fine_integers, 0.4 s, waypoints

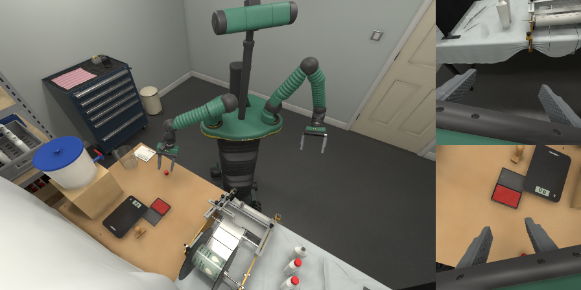R 408 -489 397, 29 -25 -92, -12 -97 22, 58. L 337 390 373, 76 -31 -57, -57 -74 -36, 110. Base. Camera 1103 -245 1326, -67 5 -74, 9 100 -1
40774,-48913,39693,28604,-1259,4518,5794,33721,39040,37282,-25195,11224,-14330,11000,0,0,0

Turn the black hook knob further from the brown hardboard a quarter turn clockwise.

40601,-48895,39783,28600,-1257,4575,5794,33565,39055,37327,-25173,11222,-14340,11000,1339,11806,1855
